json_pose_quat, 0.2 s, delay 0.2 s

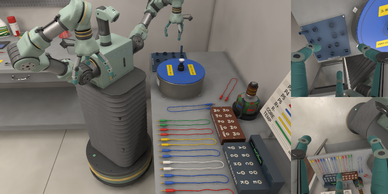R 289 -318 1233, 0 0 -100, 0 100 0, 142, tips 0 -82 147, 71 41 147, -71 41 147. L 204 451 1099, 1 0 -100, 83 -56 1, 100, tips 0 58 146, 50 -29 147, -50 -29 147. Base. Camera 943 -768 1707, -50 60 -63, 78 62 -2
{"right": {"position": [0.289, -0.318, 1.233], "rotation": [0.002, -0.001, -1.000, -0.001], "gripper": 0.142, "thumb": [0.000, -0.082, 0.147], "index": [0.071, 0.041, 0.147], "middle": [-0.071, 0.041, 0.147]}, "left": {"position": [0.204, 0.451, 1.099], "rotation": [0.004, 0.884, 0.468, 0.004], "gripper": 0.100, "thumb": [0.000, 0.058, 0.146], "index": [0.050, -0.029, 0.147], "middle": [-0.050, -0.029, 0.147]}, "base": [0.000, 0.000, 0.000]}

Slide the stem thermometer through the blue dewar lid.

{"left": {"position": [0.172, 0.487, 1.099], "rotation": [0.003, 0.871, 0.492, 0.001], "index": [0.051, -0.029, 0.146]}}
